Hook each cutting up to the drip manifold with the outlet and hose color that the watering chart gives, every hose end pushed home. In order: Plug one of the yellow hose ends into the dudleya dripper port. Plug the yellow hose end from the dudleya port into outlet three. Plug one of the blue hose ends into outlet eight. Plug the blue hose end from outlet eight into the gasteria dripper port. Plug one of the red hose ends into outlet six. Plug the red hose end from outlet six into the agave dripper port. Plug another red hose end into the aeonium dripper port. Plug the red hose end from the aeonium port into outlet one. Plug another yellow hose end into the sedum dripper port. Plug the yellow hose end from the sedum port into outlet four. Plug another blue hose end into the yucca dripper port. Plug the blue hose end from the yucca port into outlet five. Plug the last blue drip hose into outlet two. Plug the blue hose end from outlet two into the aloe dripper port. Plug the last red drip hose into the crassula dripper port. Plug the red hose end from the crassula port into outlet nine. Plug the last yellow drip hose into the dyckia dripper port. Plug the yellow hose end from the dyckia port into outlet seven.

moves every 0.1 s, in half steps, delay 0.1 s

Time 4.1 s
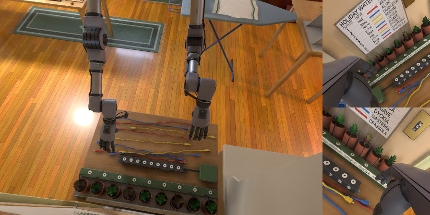C562 R442752334500600500483500401096t515488623i526605624m505606625r484606622l460602603e430651420 L545712338500600500517500599096t515512623i526395624m505394625r484394622l460398603e551675441

hold
Lm500502500
Lm500519499r501511501l500502501
Lm500544485r504542494l505524507
Lm500555462r505563467l511553495
Li500501500m500540457r503550447l512560467
Lm500517469r501521458l507537454
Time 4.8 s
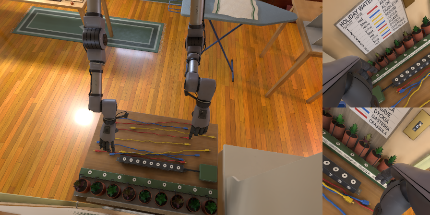C562 R442752334500600500483500401096t515488623i526605624m505606625r484606622l460602603e430651420 L545712338500600500517500599076t515512623i526395624m505448599r489451602l469440606e551675441

Lr500503480l501510466
Li500499500m500501494r500501493l499498485
Lm500500496r500500495l500499494
Rm500498500
Rm500481499r501490501l500498501
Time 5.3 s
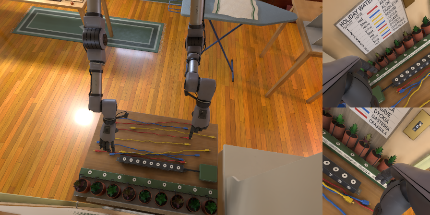C562 R442752334500600500483500401096t515488623i526605624m505606625r484606622l460602603e430651420 L545712338500600500517500599072t515512623i526395624m505456575r489460567l473462560e551675441

Rm500456485r504458494l505476507
Rm500445462r505437467l511447495
Ri500499500m500460457r503450447l512440467
Rm500483469r501479458l507463454
Rr500496480l501490466
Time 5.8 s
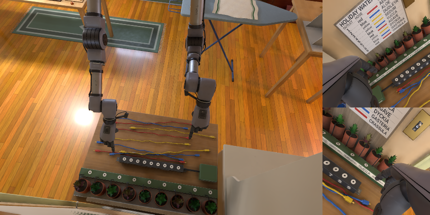C562 R442752334500600500483500401071t515488623i526604625m505544581r489540574l474536576e430651420 L545712338500600500517500599072t515512623i526395625m505456575r489460566l473462560e551675441

Ri500501500m500499494r500499493l499502485
Rm500500496r500500495l500501494
hold
R496500500497500501500
R490502497496500503500
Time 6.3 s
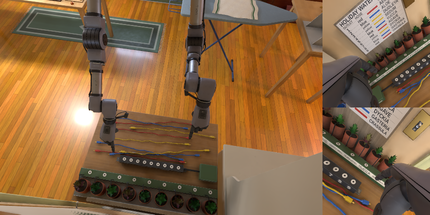C562 R442752334500600499483499401072t515488623i526605625m505544575r489540567l473538560e430652421 L545712338500600500517500599072t515512623i526395625m505456575r489460566l473462560e551675441

R483504498494502503500
R473500491489502503500
R468506497488502505500
R464504495486500506500
R462502491482500504500e485502503
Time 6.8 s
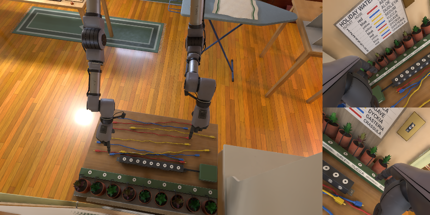C562 R435753332496599490483489402072t515488623i526605625m505544575r489540567l473538560e428652421 L545712338500600500517500599072t515512623i526395625m505456575r489460566l473462560e551675441

R458502494480498503500e481504506
R457500496478496504500e482506509
R458500498476492503500
R463498501475488501500
R466498505476484499500
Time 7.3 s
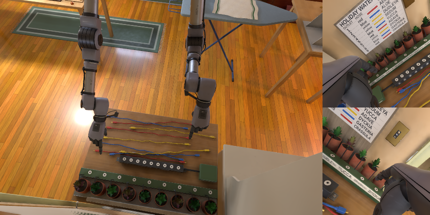C562 R425753331494596472487471405072t515488623i526605625m505544575r489540567l473538560e424653423 L546712338500600500517500599072t515512623i526395625m505456575r489460566l473462560e551674441

R473496509475480496500
R481494515477472493500
R491494522480466492500
R502488526482460491500
R515484532485452490500e479516523
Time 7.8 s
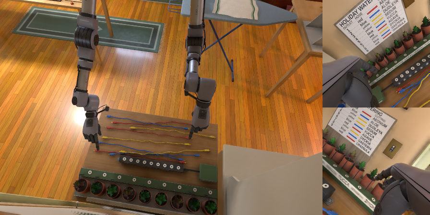C562 R421750335511587452511451414072t515488623i526605625m505544575r489540567l473538560e416658429 L545712338500600500517500599072t515512623i526395625m505456575r489460566l473462560e551674441

R513474536487448491500e481522533
R500470538490452493500e480526544
R473466540496466495500e473528551
R437466539500482496500e464526560
R400464545507496495500
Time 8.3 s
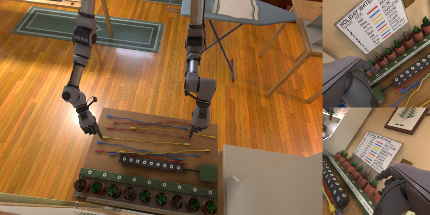C562 R419743344532583454536444425072t515488623i526605625m505544575r489540567l473538560e412663438 L545712338500600500517500599072t515512623i526395625m505456575r489460566l473462560e551675441

R366460559513506493500
R347450569519516490500
R344440575522522489500
R356426574523522487500
R379414572523520487500
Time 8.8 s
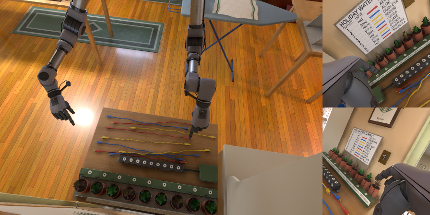C562 R379728363535587465522456413072t515488623i526605625m505544575r489540567l473538560e389664466 L545712338500600500517500599072t515512623i526395625m505456575r489460566l473462560e551675441

R404406567523520487500
R430404565524518488500
R450406562526518489500
R463418558528518490500
R473434551528520494500
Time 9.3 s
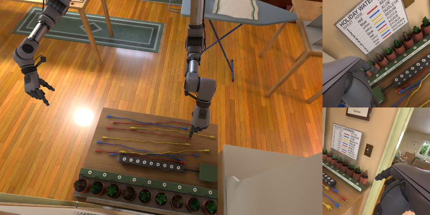C562 R362706379538590478505474403072t515488623i526605625m505544575r489540567l473538560e372653485 L545712338500600500517500599072t515512623i526395625m505456575r489460566l473462560e551675441

R474444545525524499500
R477448540523526503500
R479452532521524507500
R482452527520522510500
R485452519516520513500
